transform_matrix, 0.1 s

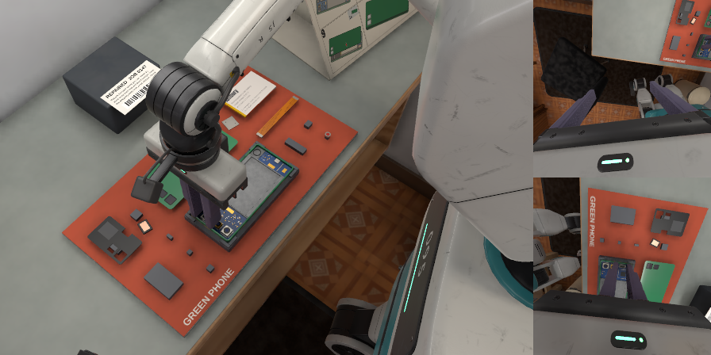R 426 -55 42, 0 0 -100, 96 -28 0, 19. L 352 284 235, 0 0 -100, 0 -100 0, 128. Camera 229 229 709, 17 -48 -86, -93 -37 2
right matrix: 0.285 0.959 -0.001 0.426 0.959 -0.285 0.004 -0.055 0.003 -0.002 -1.000 0.042; gripper: 0.019
left matrix: 1.000 0.001 0.002 0.352 0.001 -1.000 0.000 0.284 0.002 0.000 -1.000 0.235; gripper: 0.128

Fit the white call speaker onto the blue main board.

right matrix: 0.285 0.958 -0.001 0.423 0.958 -0.285 0.004 -0.060 0.003 -0.002 -1.000 0.044
